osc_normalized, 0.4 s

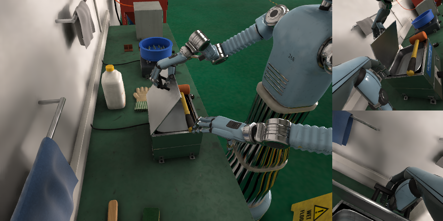R 586 -61 364, 3 23 -97, 100 0 3, 0, tips 16 78 124, 24 90 126, 7 90 126, -11 94 123, -28 98 107. L 430 214 303, 6 -8 -99, -65 75 -10, 108, tips 16 -23 127, 25 -155 127, 7 -155 127, -12 -156 123, -28 -156 103. Camera 681 676 887, -11 -73 -67, -99 15 0

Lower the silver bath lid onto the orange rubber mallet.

[-0.214, 0.001, -0.115, -0.002, -0.228, 0.002, 1.00, 0.004, 0.033, -0.009, -0.007, -0.020, -0.005, 0.000, -0.009, 0.000, 0.000, 0.000, 0.000, 0.000, 0.000, 0.000, 0.000, 0.000, 0.000, 0.000, 0.000, 0.000, -1.00, 0.000, 0.000, 0.000, 0.000, 0.000, 0.000, 0.000, 0.000, 0.000, 0.000, 0.000, 0.000, 0.000, 0.000, 0.000]
